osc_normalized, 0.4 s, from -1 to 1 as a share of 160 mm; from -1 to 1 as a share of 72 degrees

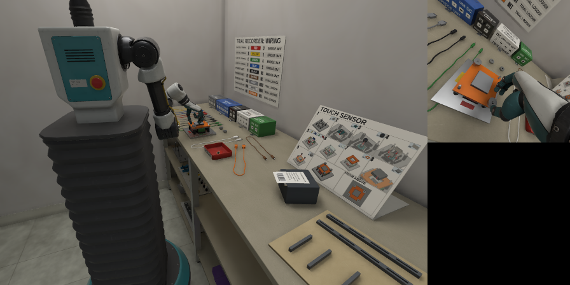R 400 -372 94, 0 0 -100, 18 -98 0, 32, tips 15 23 124, 24 70 126, 6 70 125, -10 41 66, -21 39 59. Base. Camera -892 -301 534, 90 -13 -41, -15 -99 -1

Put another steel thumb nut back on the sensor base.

[0.059, -0.613, 0.031, 0.000, 0.002, 0.317, 0.33, 0.000, 0.000, 0.000, 0.000, 0.000, 0.000, 0.000, 0.000, 0.000, 0.000, 0.000, 0.000, 0.000, 0.000, 0.000, 0.000, 0.000, 0.000]
